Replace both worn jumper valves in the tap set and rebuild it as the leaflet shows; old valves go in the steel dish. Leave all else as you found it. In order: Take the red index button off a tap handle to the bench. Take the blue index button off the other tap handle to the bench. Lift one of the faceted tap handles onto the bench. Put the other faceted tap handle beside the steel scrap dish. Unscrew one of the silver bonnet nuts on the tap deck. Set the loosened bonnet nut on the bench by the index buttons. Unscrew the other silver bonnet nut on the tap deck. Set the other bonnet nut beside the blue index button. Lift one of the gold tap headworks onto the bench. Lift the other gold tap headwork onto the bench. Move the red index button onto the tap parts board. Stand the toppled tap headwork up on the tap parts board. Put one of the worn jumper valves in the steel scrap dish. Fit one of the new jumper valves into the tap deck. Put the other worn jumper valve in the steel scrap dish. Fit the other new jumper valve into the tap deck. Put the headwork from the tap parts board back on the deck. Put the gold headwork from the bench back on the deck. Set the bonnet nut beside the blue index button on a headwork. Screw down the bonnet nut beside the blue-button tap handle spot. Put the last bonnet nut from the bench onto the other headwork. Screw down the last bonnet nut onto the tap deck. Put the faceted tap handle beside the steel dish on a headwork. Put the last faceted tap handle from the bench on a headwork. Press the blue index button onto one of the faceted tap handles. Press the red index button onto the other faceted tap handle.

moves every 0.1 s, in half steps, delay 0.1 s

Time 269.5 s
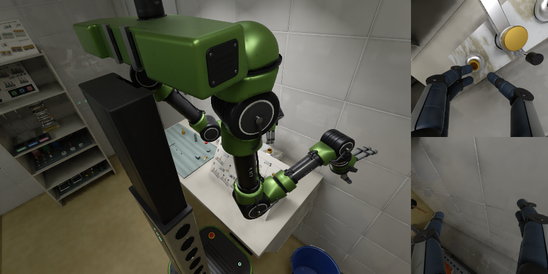C538 R635663387582550527543414529126t500425646i512574647m488574647e521652350 L569695480500600495503505600028t500524646i512478646m488480647e485639441

L385468588503486501500
L377480583501486502500
L373492576501486502500
L367500566503488501500
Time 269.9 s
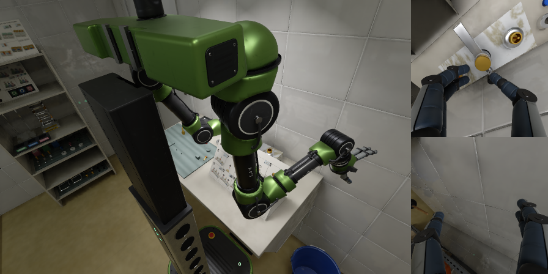C538 R635663387582550527543414529126t500425646i512574647m488574647e522652350 L553688493501600496496504600035t500527646i512474646m488475647e475644443

L362508554503488501500
L358514543503488501500
L355520531503488501500
L354526517503488501500
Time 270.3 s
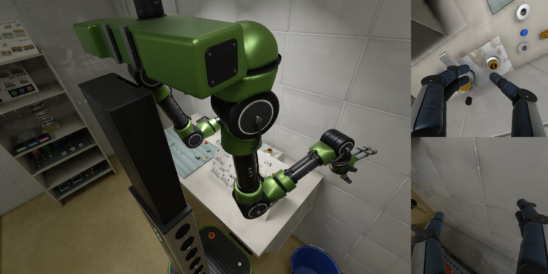C538 R635663387582550527543414529126t500425646i512574647m488574647e522652350 L532689503501600497489503599036t500527646i512474646m488474647e461649442

L356532505503490501500
L358536492503490501500
L359538482503490501500
L360540469501490502500
